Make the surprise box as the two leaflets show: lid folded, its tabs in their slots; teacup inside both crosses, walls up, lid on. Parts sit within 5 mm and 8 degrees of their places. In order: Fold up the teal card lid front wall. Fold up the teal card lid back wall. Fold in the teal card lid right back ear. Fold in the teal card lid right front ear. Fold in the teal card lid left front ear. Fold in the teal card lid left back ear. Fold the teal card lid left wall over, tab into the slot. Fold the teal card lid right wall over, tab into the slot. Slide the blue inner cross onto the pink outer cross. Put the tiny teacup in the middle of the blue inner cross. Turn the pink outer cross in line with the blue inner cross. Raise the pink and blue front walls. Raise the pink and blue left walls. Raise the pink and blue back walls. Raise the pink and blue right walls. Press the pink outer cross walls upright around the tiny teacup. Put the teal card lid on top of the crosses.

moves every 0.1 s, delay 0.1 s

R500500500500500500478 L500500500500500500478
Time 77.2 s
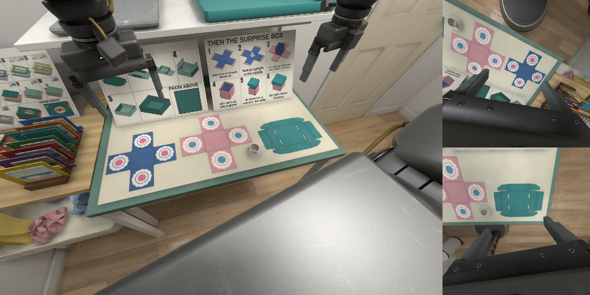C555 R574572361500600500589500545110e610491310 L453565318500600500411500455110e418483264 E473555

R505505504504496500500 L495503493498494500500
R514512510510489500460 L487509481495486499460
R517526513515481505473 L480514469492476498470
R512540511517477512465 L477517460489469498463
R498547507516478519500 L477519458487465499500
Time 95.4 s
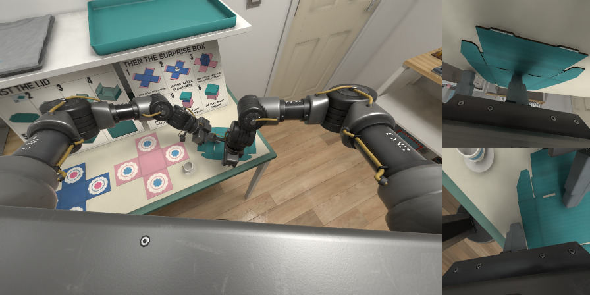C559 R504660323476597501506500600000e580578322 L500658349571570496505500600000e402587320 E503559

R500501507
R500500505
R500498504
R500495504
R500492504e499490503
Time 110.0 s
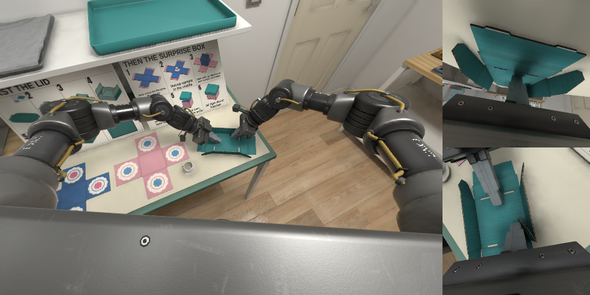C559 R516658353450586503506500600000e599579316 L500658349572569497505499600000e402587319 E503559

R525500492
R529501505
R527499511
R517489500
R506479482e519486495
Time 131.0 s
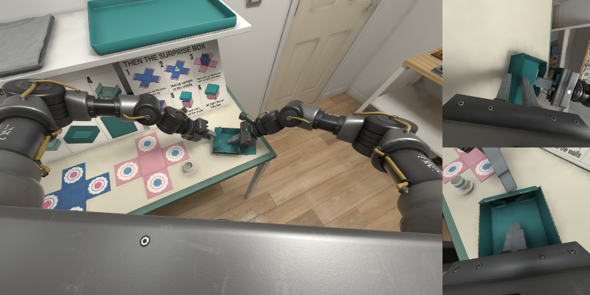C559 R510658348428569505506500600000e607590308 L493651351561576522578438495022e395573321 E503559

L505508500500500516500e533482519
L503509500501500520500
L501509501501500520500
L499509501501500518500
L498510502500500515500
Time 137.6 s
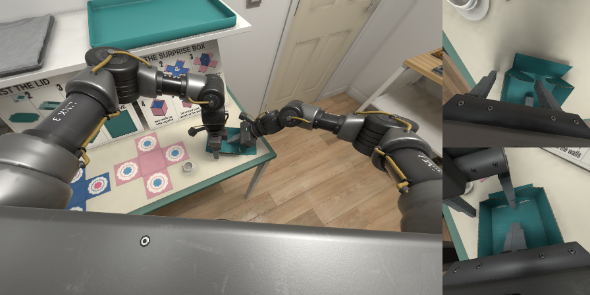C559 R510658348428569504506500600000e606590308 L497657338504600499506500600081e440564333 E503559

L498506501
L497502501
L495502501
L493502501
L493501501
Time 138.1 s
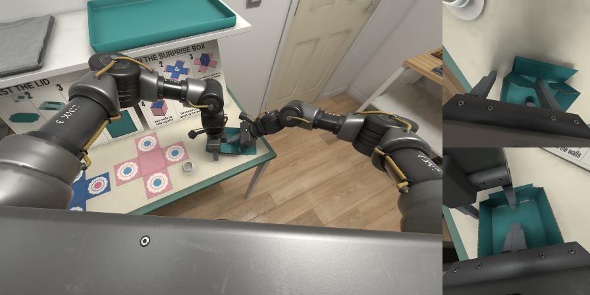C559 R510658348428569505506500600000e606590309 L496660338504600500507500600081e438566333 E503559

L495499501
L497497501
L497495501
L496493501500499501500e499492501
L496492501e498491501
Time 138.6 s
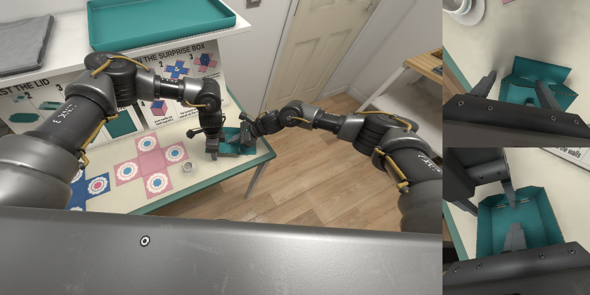C559 R510658348428569504506500600000e606589309 L495658338504600499507500600081e437564333 E503559

L497493501e498492501
L496494501
L496496502
L497498501
hold
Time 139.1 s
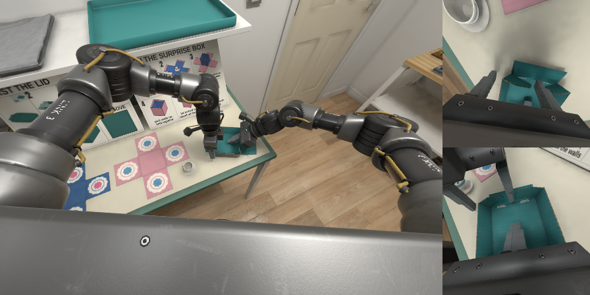C559 R510658348428569504506500600000e606590309 L493655338504600500506500600081e435562333 E503559

hold
hold
L508504500
L514507499
L513510499
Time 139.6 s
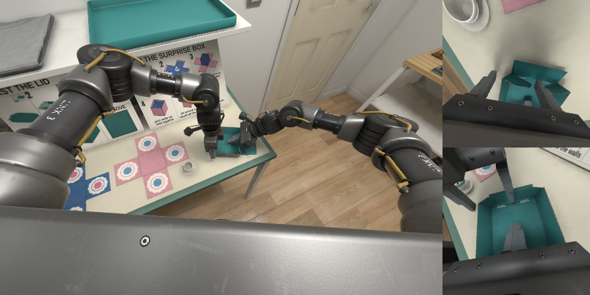C559 R510658348428569504506500600000e607590309 L496656338504600500506500600081e438563333 E503559

L507511500
L501510501
L498507501
L496503501
L495501501
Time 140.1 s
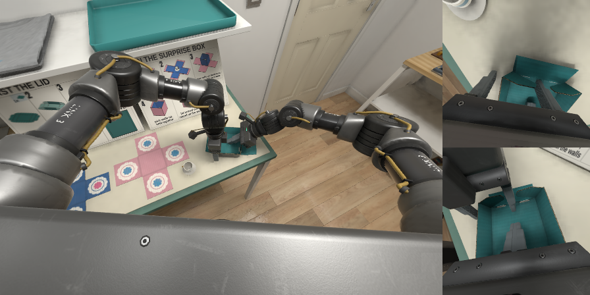C559 R510658348428569505506500600000e606590309 L497660337504600500507500600081e439566333 E503559

L494501502
L494501502
L494501502
L493501502
hold
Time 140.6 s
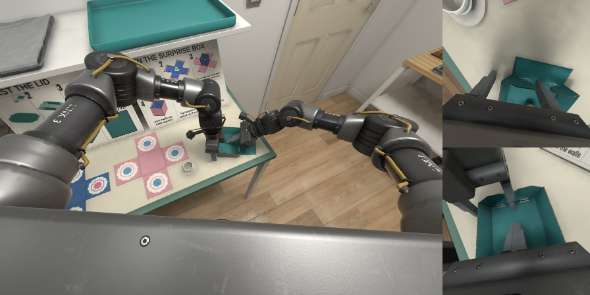C559 R510658348428569505506500600000e606590309 L495659338505600500507500600080e437565333 E503559

hold
hold
L495500501
L495498501
L495497502
L496496502
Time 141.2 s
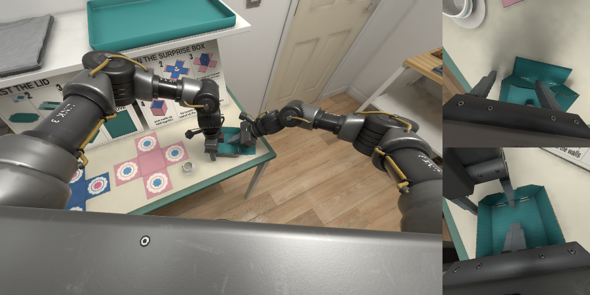C559 R510658348428569505506500600000e606590308 L494659337505600500508500600081e436565333 E503559

L496495502
L496495501
L496495501
L497495501
L496496501
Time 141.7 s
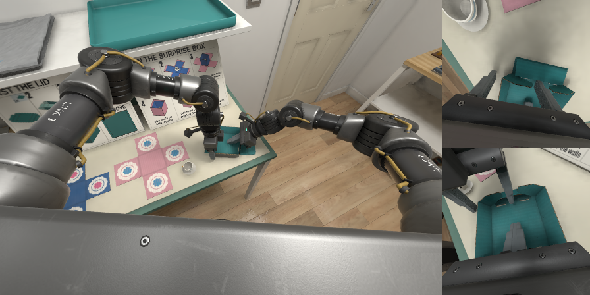C559 R510658348428569505506500600000e606590309 L493656338504600500507500600081e435563333 E503559

L497497501
L498498502
hold
L500500501
hold
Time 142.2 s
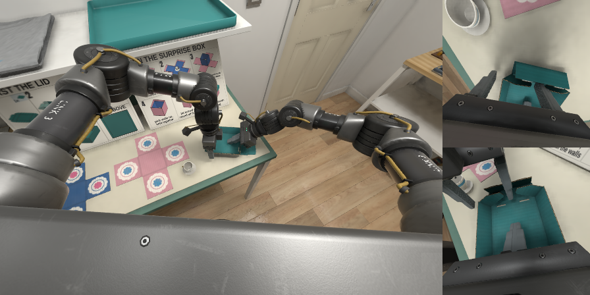C559 R510658348428569505506500600000e606590309 L492655338504600500506500600081e434562333 E503559

hold
hold
L512501501500501498500
L523501502500501496500
L520500508499501495500
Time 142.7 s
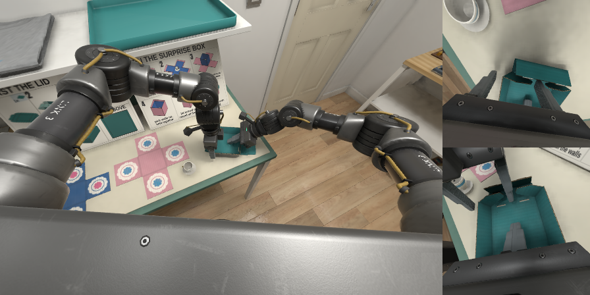C559 R510658348428569505506500600000e607590309 L497655338506600500507500600081e437563333 E503559

L508499516499501496500
L501499518500500497500
L501499515
L501500510
L501499506
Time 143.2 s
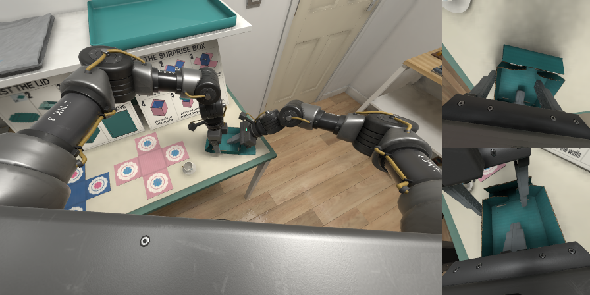C559 R510658348428569505506500600000e607590309 L499654344511599499508500600081e437563333 E503559

L501492501e500491501
L501485501
L501485516500500497500
L502490532499500494500
L502498537499500493500
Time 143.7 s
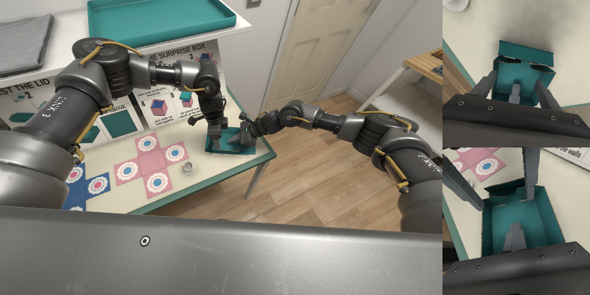C559 R510658348428569505506500600000e606590309 L500648350514599499508500600081e436559334 E503559

L503505531499500493500
L502513518
L501516506500500498500
L500513496
L499507491
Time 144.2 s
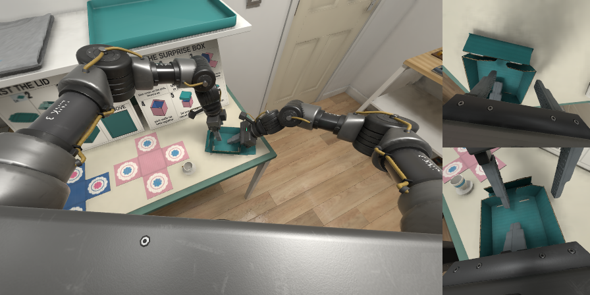C559 R510658348428569505506500600000e606589309 L501653358521598498508500600081e436562333 E503559

L499502489
L499500490
L499500493
L499499496
L499491501499500499500
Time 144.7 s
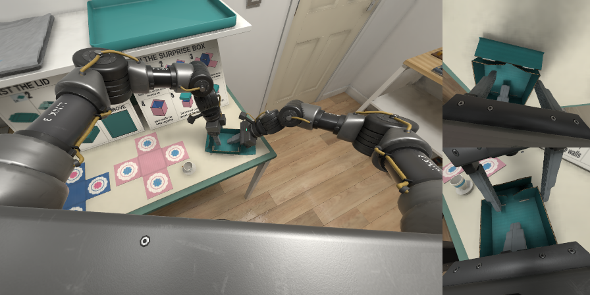C559 R510658348428569505506500600000e606590309 L500653353521598499508500600081e433564333 E503559

L499482504500502498486e495485502
L495478504504513501500
L489479502507525504473
L483484500509532506500
L478490500510533507475
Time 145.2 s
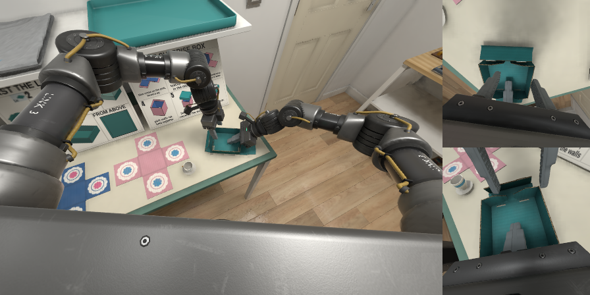C559 R510658348428569505506500600000e606589309 L497644354519598500530494595058e431556334 E503559

L474494499510533507500
L473496499510533506487
L473499500510533506500
L475502501509533507486e488487498
L476507500509532507500e490491498
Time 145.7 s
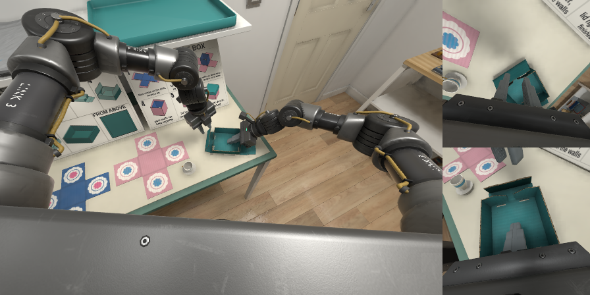C559 R510658348428569505506500600000e607590309 L483642353509599511582486555014e424546333 E503559

L478510500510533507486e486493497
L480515500510533506500
L484517502509531506500
L490517502508526505500
L495514502506519504500
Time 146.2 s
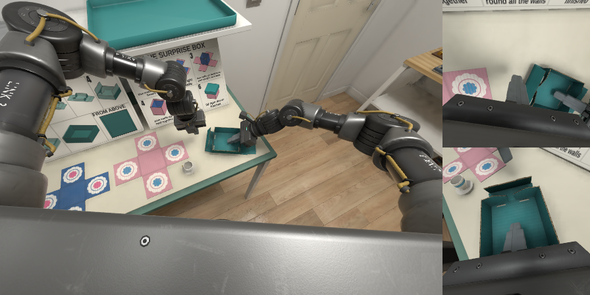C559 R510657348428569505506500600000e607589309 L474648353508597523600491502000e418546332 E503559

L499508501503511502500
hold
hold
hold
L501516501500499500500
